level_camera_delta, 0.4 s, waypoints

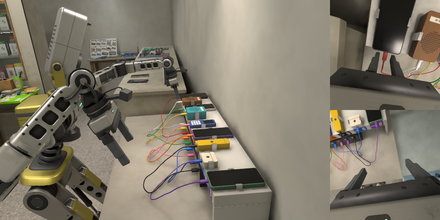R -123 325 561, 42 91 3, 5 1 -100, 110. L 48 457 1370, 23 97 1, 4 0 -100, 30. Base. Camera 610, -2 37 93, 100 6 0

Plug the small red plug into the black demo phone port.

R500500500500500500501 L488470501500499500580 B500500500
